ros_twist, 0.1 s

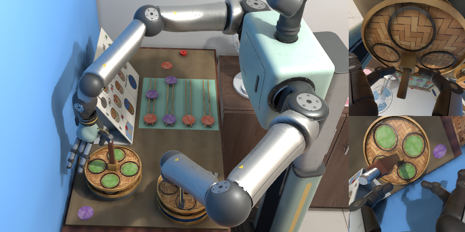R 638 -32 168, -3 3 -100, 65 76 0, 57, tips 0 -38 135, 23 102 129, 0 37 137, -23 102 129. L 339 103 115, -29 -44 -85, 94 -30 -16, 45, tips 0 33 130, 23 -102 130, 0 -30 130, -23 -102 130. Camera 559 983 1332, -13 -69 -71, -99 16 2

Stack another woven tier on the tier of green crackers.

right_twist: {linear: {x: -0.036, y: -0.056, z: 0.115}, angular: {x: 0.00, y: 0.00, z: 0.00}}
right_gripper: {position: 0.057}
right_thumb: {thumb_x: 0.000, thumb_y: 0.000, thumb_z: 0.000}
right_index: {index_x: 0.000, index_y: 0.000, index_z: 0.000}
right_middle: {middle_x: 0.000, middle_y: 0.000, middle_z: 0.000}
right_ring: {ring_x: 0.000, ring_y: 0.000, ring_z: 0.000}
left_twist: {linear: {x: -0.006, y: 0.002, z: -0.020}, angular: {x: 0.00, y: 0.00, z: 0.00}}
left_gripper: {position: 0.036}
left_thumb: {thumb_x: 0.000, thumb_y: -0.035, thumb_z: -0.004}
left_index: {index_x: 0.000, index_y: 0.000, index_z: 0.000}
left_middle: {middle_x: 0.000, middle_y: 0.025, middle_z: -0.002}
left_ring: {ring_x: 0.000, ring_y: 0.000, ring_z: 0.000}
